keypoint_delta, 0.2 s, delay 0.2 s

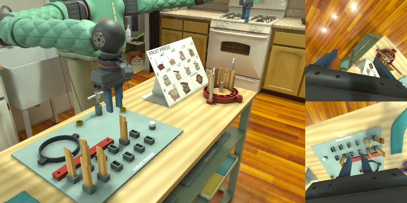R -115 361 686, 0 100 0, -62 1 -78, 28. L 552 251 1600, 0 100 0, -16 0 -99, 110. Base. Camera 615, 0 45 89, 100 0 0

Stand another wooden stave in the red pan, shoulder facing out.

R455574447496501499500500497 L500500499 B500500500
